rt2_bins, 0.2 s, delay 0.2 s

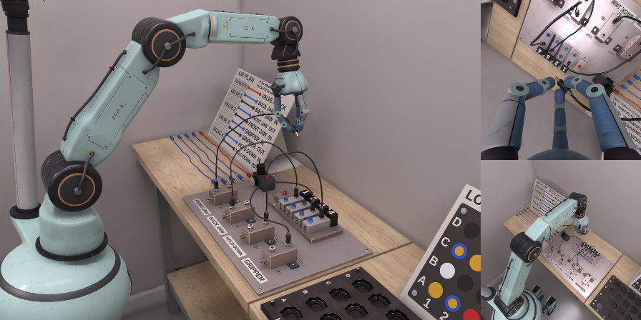R 551 -123 268, -3 -24 -97, 10 96 -24, 14, tips 0 -19 147, 14 6 149, -9 3 146. Camera -279 -1015 755, 53 73 -44, 81 -59 -2

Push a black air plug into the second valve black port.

0 126 121 122 137 126 111 255 128 128 128 128 128 128 128 128 128
